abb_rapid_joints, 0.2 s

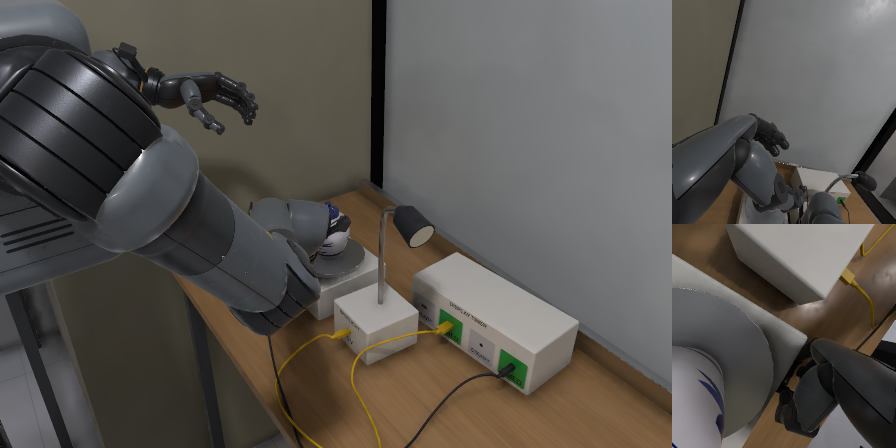R joints 36 -1 -67 61 48 -62 160, 448 189 40, 2 82 -57, -20 -56 -81, 0, tips 16 35 108, 25 55 110, 6 45 63, -14 43 57. L joints -55 70 11 137 5 6 112, 410 253 382, 30 -82 -49, -95 -26 -15, 57, tips 17 -10 124, 27 -83 125, 6 -84 125, -16 -84 121. Torso joints 825. Base. Camera 13 -675 766, 46 72 -52, 83 -55 -2
T_ROB_R: MoveAbsJ [36.3,-1.0,-67.4,60.9,48.5,-61.9,159.7], vmax, fine, tool0;
T_ROB_R: g_MoveTo 0.0;
T_ROB_R: Set_thumb [15.7,34.5,107.5];
T_ROB_R: Set_index [24.6,54.9,110.0];
T_ROB_R: Set_middle [5.6,44.7,63.2];
T_ROB_R: Set_ring [-13.5,42.6,56.5];
T_ROB_L: MoveAbsJ [-54.6,69.8,10.5,136.8,4.6,6.3,112.2], vmax, fine, tool0;
T_ROB_L: g_MoveTo 57.1;
T_ROB_L: Set_thumb [16.7,-9.8,123.7];
T_ROB_L: Set_index [26.9,-83.2,124.8];
T_ROB_L: Set_middle [5.6,-83.7,124.6];
T_ROB_L: Set_ring [-15.9,-83.6,121.1];
Set_torso [825.2];
Set_base [0.0,0.0,0.0];

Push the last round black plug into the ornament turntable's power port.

T_ROB_R: MoveAbsJ [36.5,-1.2,-67.3,60.5,48.7,-61.8,159.4], vmax, fine, tool0;
T_ROB_R: g_MoveTo 0.7;
T_ROB_R: Set_thumb [15.7,32.5,107.5];
T_ROB_R: Set_index [24.6,56.9,110.0];
T_ROB_R: Set_middle [5.6,44.8,63.1];
T_ROB_L: MoveAbsJ [-54.5,69.8,10.5,136.7,4.6,6.3,112.2], vmax, fine, tool0;
T_ROB_L: g_MoveTo 57.4;
T_ROB_L: Set_thumb [16.9,-10.0,123.7];
T_ROB_L: Set_index [26.8,-83.4,124.8];
T_ROB_L: Set_middle [5.6,-83.6,124.6];
T_ROB_L: Set_ring [-16.3,-84.3,121.1];
